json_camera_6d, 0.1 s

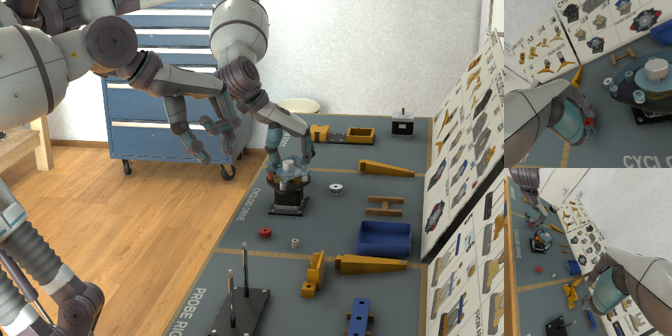R -62 -32 1258, 33 92 22, 85 -39 36, 10, tips 21 36 153, 24 79 155, 9 55 93. L 88 2 1764, 3 93 38, -99 8 -11, 15, tips 21 -41 152, 34 -75 154, 9 -76 154. Base. Camera 691, -4 -93 -37
{"right": {"position": [-0.062, -0.032, 1.258], "rotation": [-0.418, -0.068, 0.906, 0.847, -0.390, 0.362], "gripper": 0.010, "thumb": [0.021, 0.036, 0.153], "index": [0.024, 0.079, 0.155], "middle": [0.009, 0.055, 0.093]}, "left": {"position": [0.088, 0.002, 1.764], "rotation": [0.128, 0.372, -0.919, -0.991, 0.076, -0.108], "gripper": 0.015, "thumb": [0.021, -0.041, 0.152], "index": [0.034, -0.075, 0.154], "middle": [0.009, -0.076, 0.154]}, "base": [0.000, 0.000, 0.000]}

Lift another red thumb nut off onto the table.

{"right": {"position": [-0.062, -0.032, 1.258], "rotation": [-0.418, -0.067, 0.906, 0.847, -0.390, 0.361], "gripper": 0.011, "thumb": [0.021, 0.036, 0.154], "index": [0.024, 0.080, 0.155], "middle": [0.009, 0.055, 0.093]}, "left": {"position": [0.090, 0.009, 1.766], "rotation": [0.126, 0.362, -0.924, -0.991, 0.080, -0.104], "gripper": 0.000, "thumb": [0.023, -0.063, 0.145], "index": [0.032, -0.064, 0.150], "middle": [0.008, -0.067, 0.150]}, "base": [0.000, 0.000, 0.000]}
